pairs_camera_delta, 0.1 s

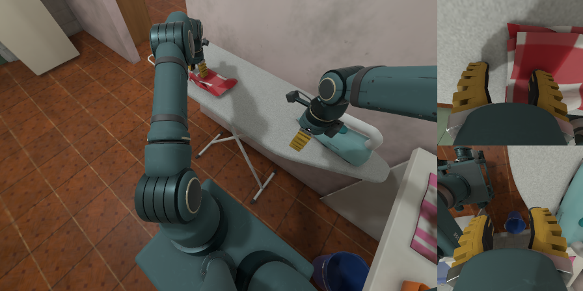R 250 -25 524, 0 48 88, 65 -67 36, 51. L -104 -373 879, 0 48 88, 75 58 -31, 56. Camera 1494, 0 -48 -88

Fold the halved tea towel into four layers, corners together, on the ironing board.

R: position x=+0 y=+0 z=+0 grip=-1 | L: position x=-16 y=-12 z=+5 rotation rx=+0.0 ry=-0.1 rz=+0.0 grip=+9
